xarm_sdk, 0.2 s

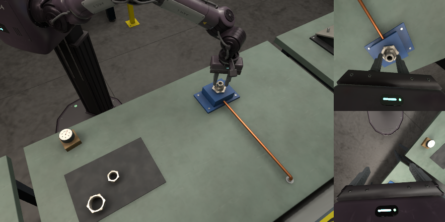R 375 25 1197, 0 0 -100, 0 100 0, 110. L -46 780 945, 0 0 -100, 26 -97 0, 36. Base. Camera 598 789 1642, -52 -20 -83, -35 94 0
right.set_servo_cartesian([375.2, 24.6, 1196.8, -179.9, -0.1, -180.0])
right.set_gripper_position(850)
left.set_servo_cartesian([-45.8, 779.8, 945.1, 180.0, 0.1, 15.1])
left.set_gripper_position(281)
base.move(0.0, 0.0, 0.0)

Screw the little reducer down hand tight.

right.set_servo_cartesian([374.9, 24.1, 1196.9, -180.0, 0.0, -180.0])
left.set_servo_cartesian([-45.7, 778.5, 945.0, 180.2, 0.1, 41.2])
base.move(0.0, 0.2, 0.0)
